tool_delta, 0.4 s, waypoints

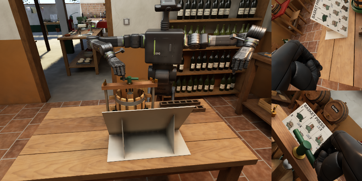R -84 372 891, 18 95 -25, 54 -31 -78, 0, tips 21 44 80, 17 51 125, 6 44 74, -10 40 66, -22 39 59. L 534 319 832, 0 100 0, 76 0 65, 0, tips 21 -44 80, 18 -48 125, 6 -43 74, -10 -40 67, -22 -39 59. Base. Camera 664, -1 45 89, 100 2 0

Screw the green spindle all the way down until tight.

R556483496500500500500t500500500i501489496m500500500r500500500l500500501 L501501499t500500501i500499500m500500500r500500500l500500500
